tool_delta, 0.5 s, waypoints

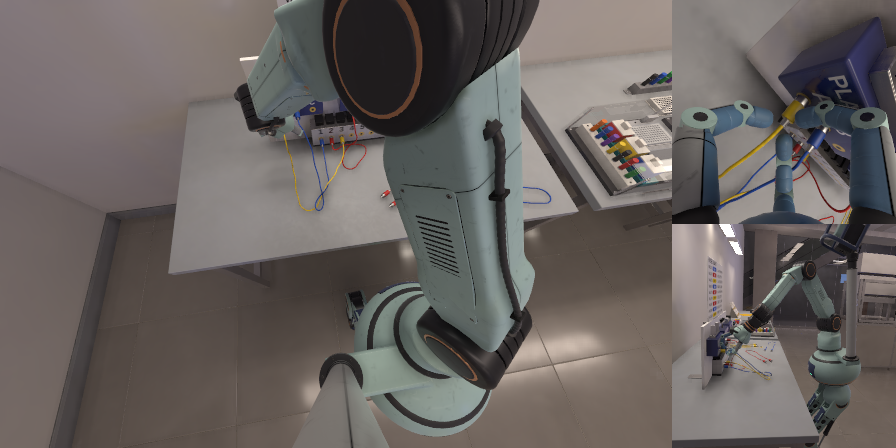R -158 500 523, -7 76 65, 86 -28 43, 25, tips 0 -21 133, 18 11 133, -17 10 133. Base. Head -9 68. Camera 661, 0 93 37, 100 0 0

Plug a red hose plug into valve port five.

R501500497500500500499t500501500i500500500m500500500
